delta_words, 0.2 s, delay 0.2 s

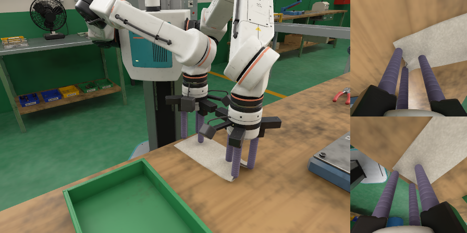R 46 362 580, 0 100 0, 54 0 -84, 44. L 140 363 436, 0 100 0, -55 0 84, 44. Camera 1198, -1 46 89, 100 3 0

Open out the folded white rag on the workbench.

R right 3 down 1 near 5 tipaway 0 close 18 L left 2 down 2 away 4 tipaway 0 close 18
